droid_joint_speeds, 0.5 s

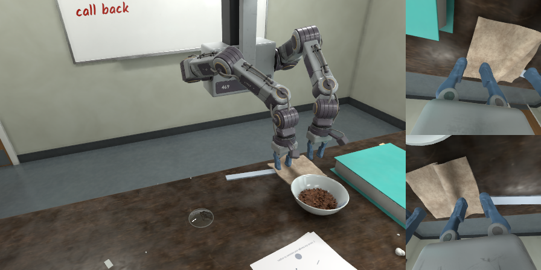R joints 113 -15 29 62 29 -48 -3, 474 -22 57, -1 5 -100, 9 -99 -5, 23. L joints 124 -15 0 82 -15 -40 23, 461 113 57, 0 -5 -100, 1 -100 5, 23. Torso joints 530. Base. Camera 1127 -457 601, -85 21 -48, 27 96 -6

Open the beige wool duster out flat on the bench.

[-0.11, -0.09, -0.08, -0.11, 0.01, 0.00, -0.01, 0.67, -0.11, -0.04, 0.03, -0.06, 0.15, 0.03, -0.04, 0.67, 0.000, 0.000, 0.000, 0.000]
